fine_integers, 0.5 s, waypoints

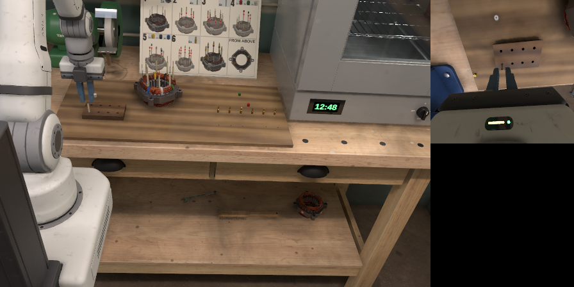R 477 1 80, 0 0 -100, 2 -100 0, 14. Base. Camera -548 -306 767, 77 -6 -63, -1 -100 7
47745,121,8034,31397,268,-27,1385,0,0,0

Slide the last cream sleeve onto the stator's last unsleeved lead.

47770,125,5665,31396,267,-13,0,-3,0,0
